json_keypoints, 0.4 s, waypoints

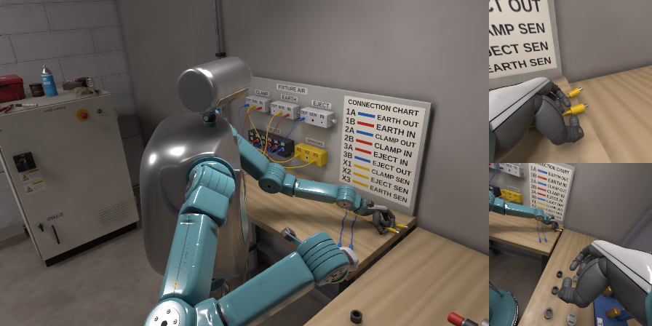R 312 -351 230, -18 39 -91, 91 42 0, 9, tips 18 30 106, 18 65 108, 6 43 74. L 687 92 -2, 38 -49 -79, -80 -60 -1, 13, tips 17 -27 106, 17 -67 108, 6 -43 74. Base. Camera 119 -934 790, 3 91 -41, 100 -7 -6
{"right": {"points": [332.6, -397.8, 338.8, 298.3, -357.6, 230.1, 324.9, -345.3, 230.2], "thumb": [17.7, 29.8, 106.3], "index": [17.9, 64.7, 108.1], "middle": [6.0, 43.4, 73.7]}, "left": {"points": [641.9, 150.3, 92.2, 674.0, 81.8, -2.4, 700.3, 101.6, -2.1], "thumb": [17.4, -27.0, 106.3], "index": [17.4, -66.5, 108.2], "middle": [6.5, -43.4, 74.2]}, "base": [0.0, 0.0, 0.000]}

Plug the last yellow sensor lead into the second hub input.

{"right": {"points": [333.1, -397.9, 338.7, 298.5, -357.8, 230.0, 325.5, -345.3, 230.1], "thumb": [17.8, 29.8, 106.3], "index": [17.1, 65.2, 108.2], "middle": [5.7, 43.8, 73.6]}, "left": {"points": [642.1, 150.3, 90.2, 677.5, 84.4, -4.4, 696.4, 98.7, -4.3], "thumb": [17.4, -32.0, 106.3], "index": [18.1, -56.7, 108.3], "middle": [6.6, -43.3, 73.9]}, "base": [-0.1, 0.2, 0.000]}
